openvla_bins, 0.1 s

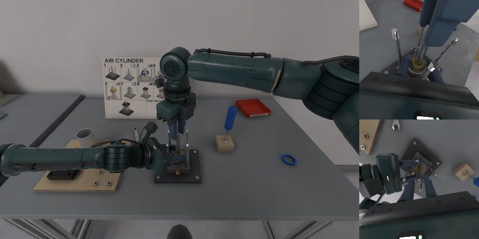R -6 41 480, 0 79 61, 64 -47 60, 25. L -5 112 533, 71 9 70, 57 51 -65, 43. Base. Head 0 38. Camera 496, 0 -79 -62

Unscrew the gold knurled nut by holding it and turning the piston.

128 128 128 128 128 128 0 128 128 128 128 128 128 6 128 128 128 128 128
